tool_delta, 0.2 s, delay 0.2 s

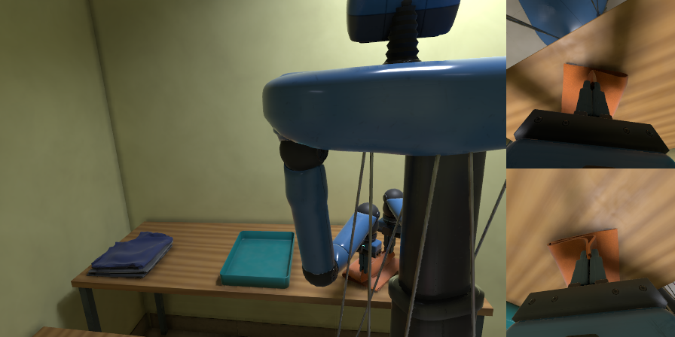R 510 684 1163, -4 100 2, 68 4 -73, 7. L 366 680 1030, -1 100 4, -68 -4 73, 5. Base. Camera 746, -2 25 97, 100 7 0

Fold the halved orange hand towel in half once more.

R500497499502500500494 L500503500499500500495 B500500500
